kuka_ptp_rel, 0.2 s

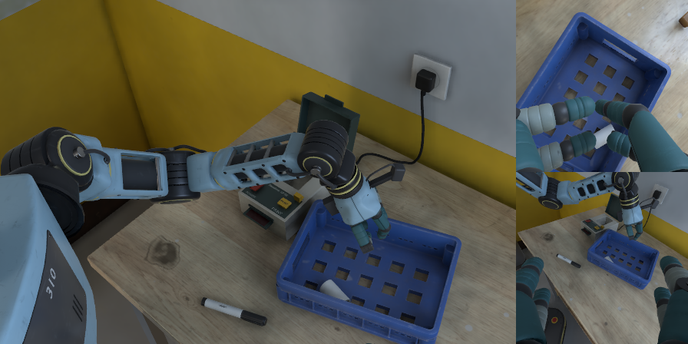R joints 35 44 -21 123 104 -74 48, 405 -53 366, 2 89 -45, 99 4 14, 112, tips 19 -66 131, 19 66 131, -19 66 131, -19 -66 131. L joints 26 35 -15 106 -142 94 -64, 551 276 180, 43 -7 -90, 4 -99 9, 0, tips 2 0 132, 19 -13 105, -19 -13 106, -19 12 106. Torso joints 836. Camera 390 -312 963, -4 70 -72, 99 -4 -9

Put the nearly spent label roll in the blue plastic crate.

L: PTP_REL {A1 0.74, A2 2.21, A3 -2.54, A4 3.74, A5 -3.59, A6 -1.13, A7 4.13}
